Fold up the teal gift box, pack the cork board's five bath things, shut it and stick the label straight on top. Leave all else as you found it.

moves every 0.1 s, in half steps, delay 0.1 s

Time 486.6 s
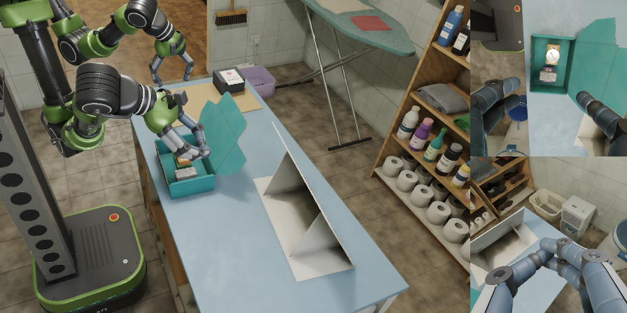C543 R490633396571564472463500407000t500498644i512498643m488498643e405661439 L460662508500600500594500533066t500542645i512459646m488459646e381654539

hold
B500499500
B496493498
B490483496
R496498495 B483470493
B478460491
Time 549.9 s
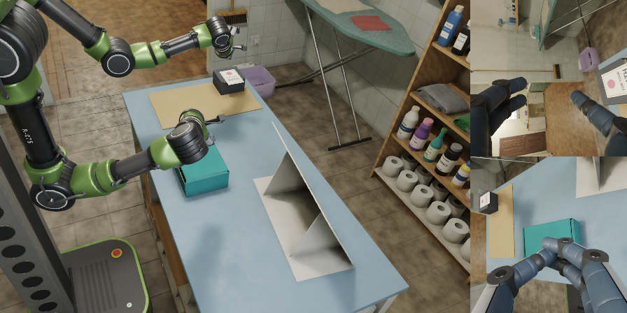C543 R489680463526576559535550421000t500502641i512500644m488500644e400678408 L507677605529526592492597475051t500535645i512466647m488466647e412658529

R497554499e503554501 L497554499e503552501
R497552499e504554500 L497552499e503552501
R497552499e504554500 L497552499e503552501
R497552499e504554500 L497552499e503552501
R497554499e504554500 L497552499e503552501
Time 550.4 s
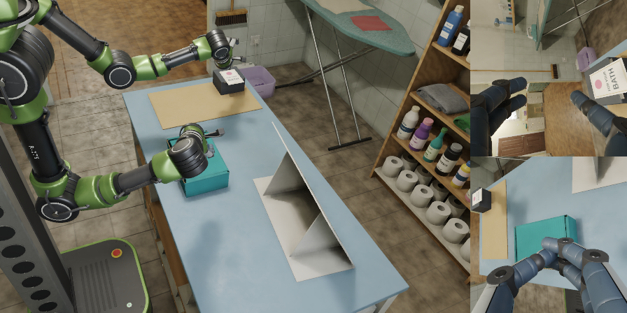C543 R489691463526576559535550421000t500502641i512500644m488500644e400689408 L507688605529526592492597475051t500535645i512466647m488466647e412670529

R498554501e504554500 L497552499e503552501
R498552501e504554500 L498550501e503552501
R498550501e504554500 L498550501e503552501
R497552499e504554500 L498552501e503552501
R497552499e504554500 L497552499e503552501
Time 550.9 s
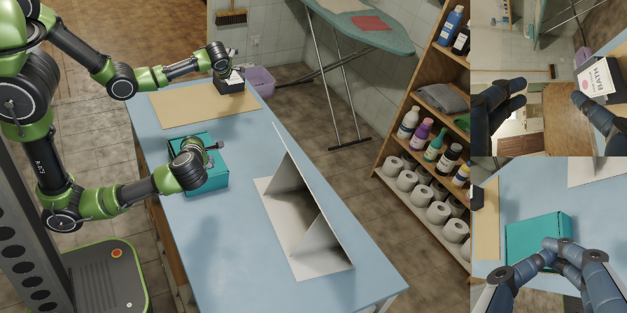C543 R489704463526576559535550421000t500502641i512500644m488500644e400702408 L507701605529526592492597475051t500535645i512466647m488466647e412683529

R497552499e504554500 L497552499e503552501
R497546499e506554500 L497546499e503552501
R497536499e509550501 L497536499e504546500
R497522499e509534501 L497520499e505532502
hold
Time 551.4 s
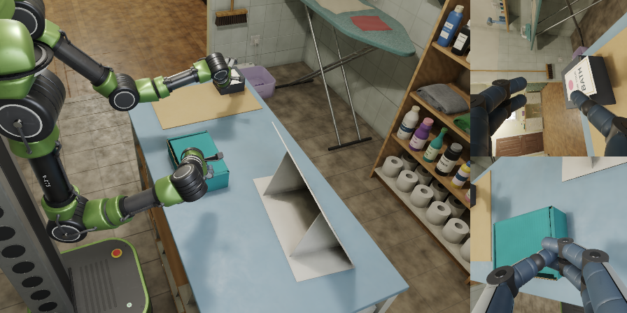C543 R489713463526576559535550421000t500502641i512500644m488500644e400711408 L507710605529526592492597475051t500535645i512466647m488466647e412692529

hold
hold
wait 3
L498500501
hold
hold
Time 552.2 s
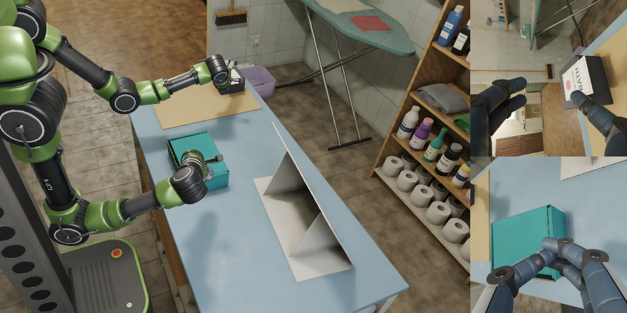C543 R489714463526576559535550421000t500502641i512500644m488500644e401714408 L507711605529526592492597475051t500535645i512466647m488466647e412694529

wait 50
L504542511t500499500i500501500m500501500
L509586524t500494499i500505499m500505499
L511624534500498500500t500497500i500504500m500504500
L511628539t500493499i500506499m500506499
L512596547t500483495i500513497m500513497
